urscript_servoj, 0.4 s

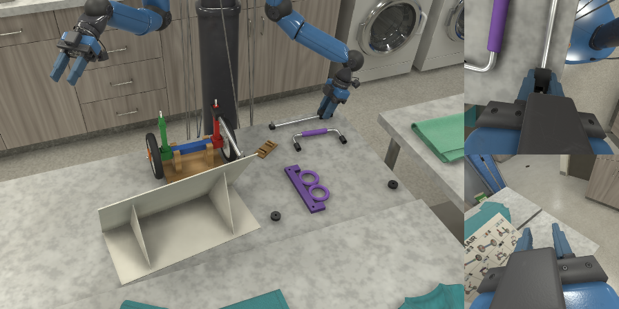R joints 29 -3 127 4 -59 -3, 527 -445 412, 82 -38 -43, -42 -91 0, 40. L joints 58 -9 81 15 -87 -138, 240 369 19, 8 -35 -93, -97 -24 0, 27. Torso joints 842. Base. Camera 1556 -111 1062, -73 7 -68, 10 100 0
servoj([0.4998, -0.0577, 2.2181, 0.0650, -1.0308, -0.0595]) # right
rq_move(146) # right
servoj([1.0203, -0.1560, 1.4090, 0.2566, -1.5180, -2.4006]) # left
rq_move(181) # left
set_torso([0.842])
set_base([0.000, 0.000, 0.0000])

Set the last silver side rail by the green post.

servoj([1.0202, -0.1687, 1.4838, 0.2567, -1.5763, -2.3809]) # left
rq_move(216) # left
set_base([0.000, 0.000, 0.0002])
